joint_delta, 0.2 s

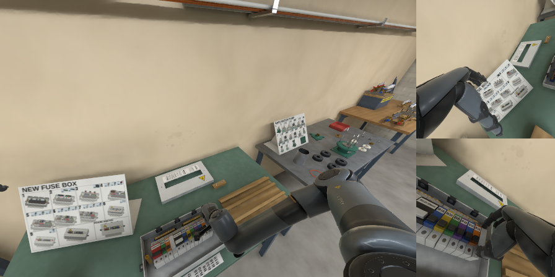R joints 52 57 -104 120 1 -63 109, 441 -98 927, 1 1 -100, 100 6 1, 26, tips 16 16 124, 26 73 125, 6 44 69, -13 41 61. L joints -22 73 49 122 91 -84 2, 431 465 1302, 0 0 -100, -97 26 0, 96, tips 17 13 122, 29 -106 123, 6 -107 125, -18 -107 121. Torso joints 833. Base. Head -14 34. Camera 137 -22 1606, 80 -20 -56, -25 -97 0

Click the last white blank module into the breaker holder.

R500501501502500499500502t500498500i500502500m500500499r500500500 Lt500500500i500500500m500500500 B500500500 E500500
